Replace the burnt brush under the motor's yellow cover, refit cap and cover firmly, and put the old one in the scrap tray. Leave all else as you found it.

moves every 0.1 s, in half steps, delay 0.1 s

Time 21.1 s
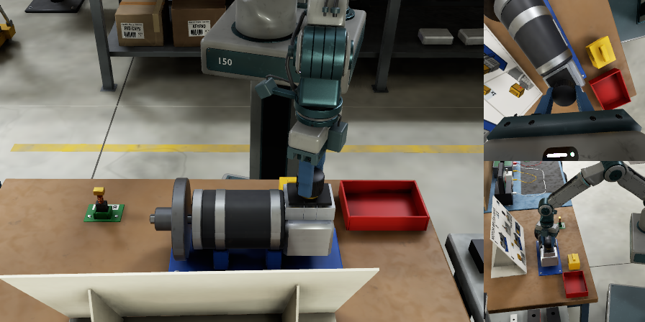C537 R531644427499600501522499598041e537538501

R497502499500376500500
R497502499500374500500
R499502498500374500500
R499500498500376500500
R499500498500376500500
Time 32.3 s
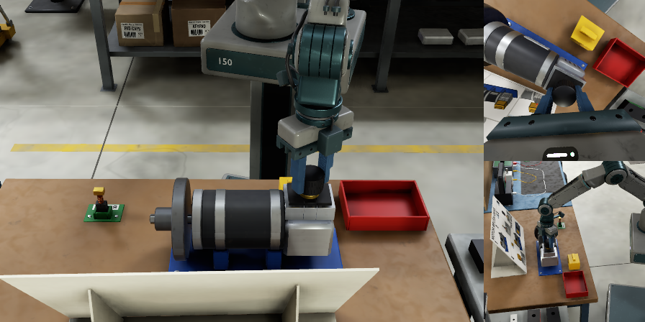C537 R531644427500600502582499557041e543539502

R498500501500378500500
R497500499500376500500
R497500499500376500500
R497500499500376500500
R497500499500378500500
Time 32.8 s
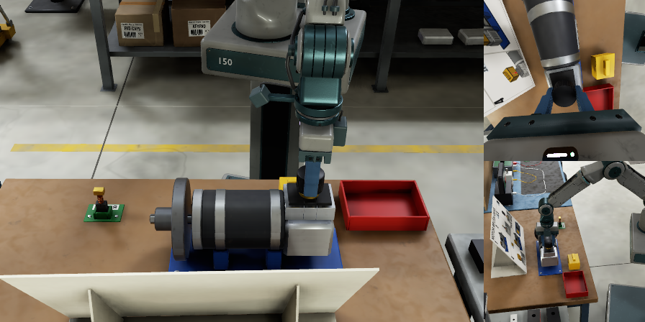C537 R532644427499600501488499599041e533537501

R497500499500378500500
R497500499500376500500
R497500499500376500500
R499500498500376500500
R499500498500378500500
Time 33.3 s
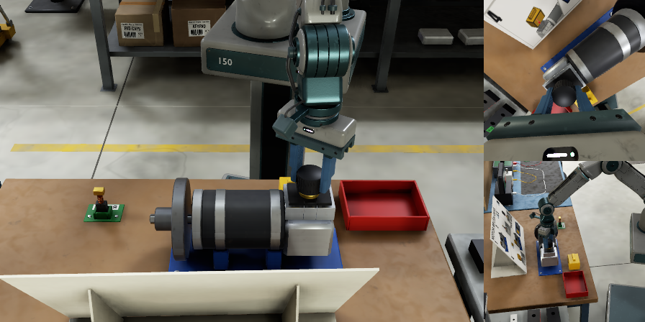C537 R533644427499600499410499544041e525536501

R499500498500378500500
R499500498500376500500
R499500498500376500500
R499500498500376500500
R499500498500378500500
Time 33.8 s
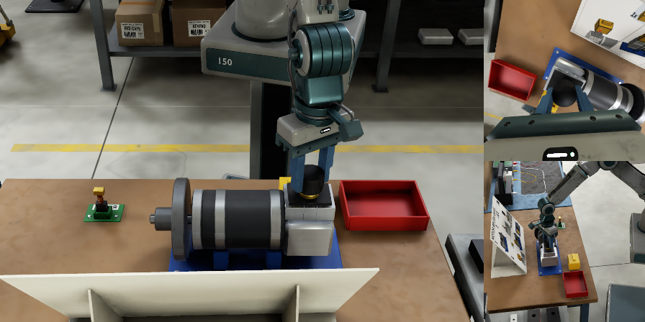C537 R533644429500600499420499440041e514537500

R499500498500378500500
R499500498500376500500
R499502498500376500500
R500502500500376500500
R500502500500378500500
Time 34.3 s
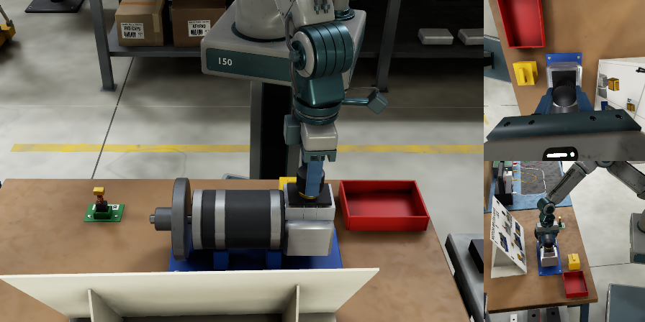C537 R531644429501600499528499404041e502541498

R500502500500378500500
R500502500500384500515
R500502500500424500500
hold
hold
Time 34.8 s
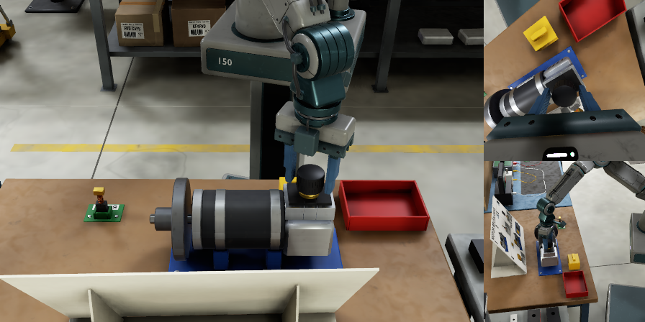C537 R531644428501600501592499461056e496544497

R500500500500508500500
R500500500500550500500
R500498500500594500500
R501498502500618500500
R500500500500622500500
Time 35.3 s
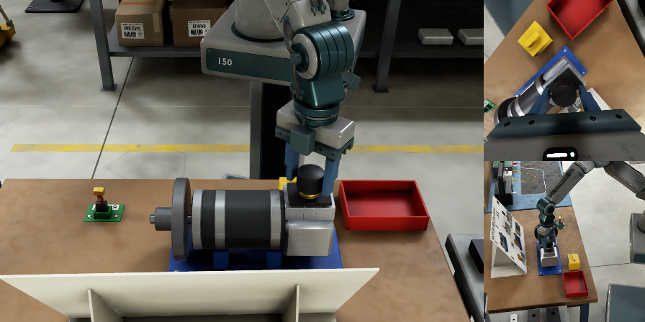C537 R531644429502600500566499425056e501542498

R500500500500624500500
R500500500500624500500
R500498500500624500500
R500500500500622500500
R500500500500622500500
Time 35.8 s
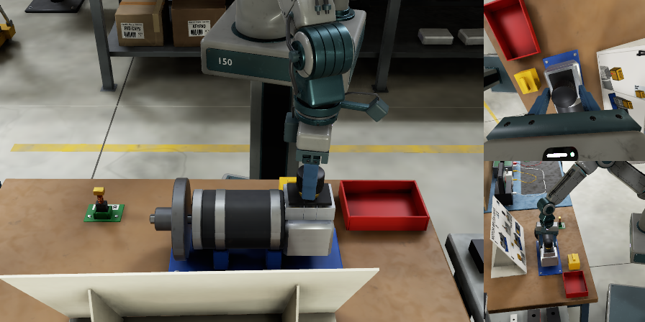C537 R532644429501600499473499404056e509538499

R498500501500624500500
R500500500500624500500
R500500500500622500500
R500498500500622500500
R500498500500622500500
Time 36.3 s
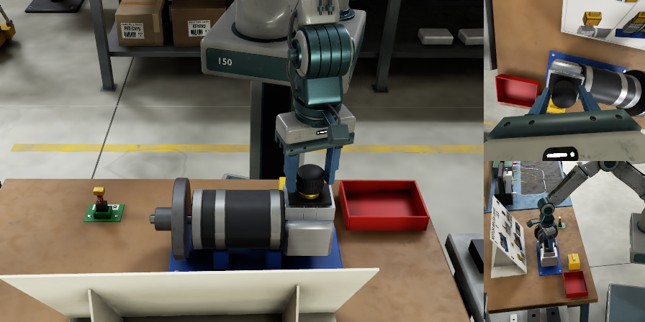C537 R533644428499600498402499480056e519536500

R500498500500624500500
R500500500500624500500
R501500502500622500500
R501500502500622500500
R500500500500624500500
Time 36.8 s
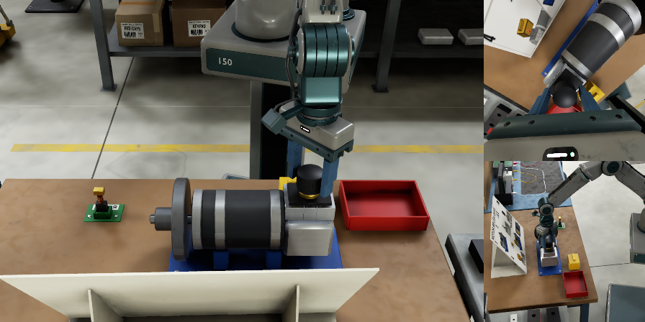C537 R532644427498600500447499585056e531536501

R498500501500624500500
R498500501500622500500
R498502501500622500500
R500502500500622500500
R500500500500614500460
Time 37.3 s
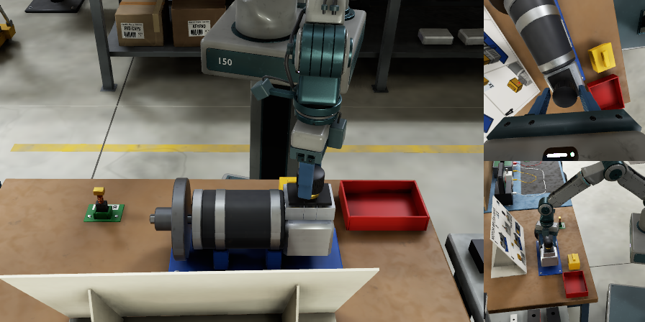C537 R531644427499600502552499586056e541539502

R500498500500574500460
R500500500500530500460
R499500498500506500490
R499500498498492501490
R499500498498450501490
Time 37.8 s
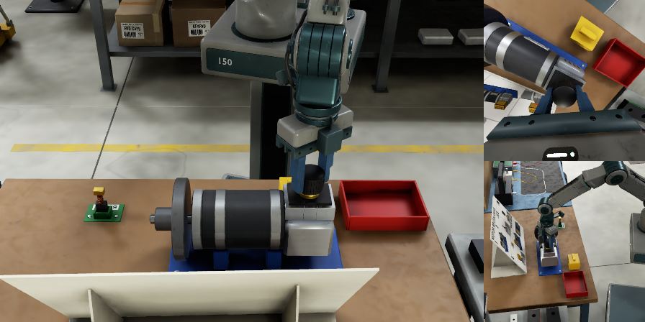C537 R531644428500600502584499555042e544540502

R499500498500404500500
R499500498500380500500
R499500498498376501500
R499500498498376501500
R499500498500376500500
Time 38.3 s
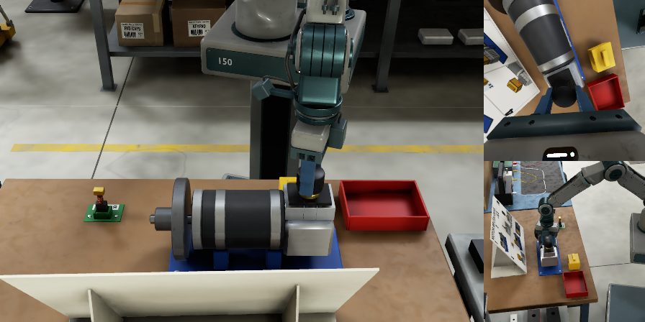C537 R531644427499600501510499599042e535537501

R499500498500376500500
R499500498500376500500
R499500498499376498500
R499500498499376498500
R499500498500378500500
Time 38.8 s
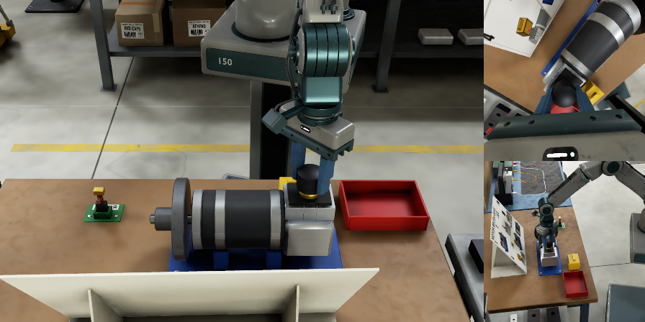C537 R532644427498600500422499563042e527536501

R499500498499378498500
R499500498499376498500e451504495
R499500498500376500500
R499500498500376500500
R499500498500376500500
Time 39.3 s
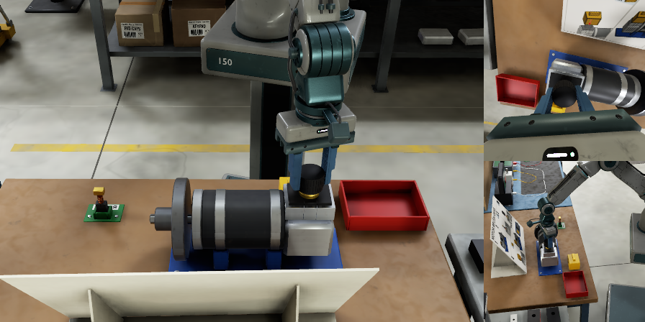C537 R533644428499600498414499450042e515537500

R499500498500376500500
R500500500500376500500
R500500500500376500500
R500500500502378499500
R500500500500378500500
